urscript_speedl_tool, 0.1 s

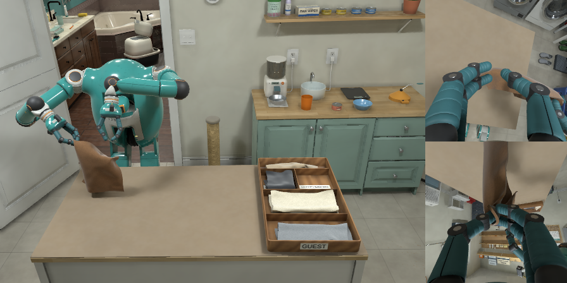R -629 805 1481, 69 65 -31, 42 0 91, 0, tips 0 -7 143, 12 7 145, -12 7 144. L -465 776 1458, -5 82 -57, -96 -20 -19, 13, tips 0 16 145, 12 -15 146, -12 -13 146. Base. Camera 1878, -2 48 87, 100 3 0

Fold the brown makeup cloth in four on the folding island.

speedl(in_tool([-0.020, 0.004, -0.022, 0.11, 0.20, -0.07]), a=5) # right
rq_move(255) # right
set_thumb([0.000, 0.000, 0.000]) # right
set_index([0.000, 0.000, 0.000]) # right
set_middle([0.000, 0.000, 0.000]) # right
speedl(in_tool([-0.001, -0.011, 0.005, 0.00, -0.04, -0.06]), a=5) # left
rq_move(175) # left
set_thumb([0.000, 0.015, 0.000]) # left
set_index([0.000, -0.019, 0.000]) # left
set_middle([0.000, -0.030, 0.002]) # left
set_base([0.000, 0.000, 0.00])
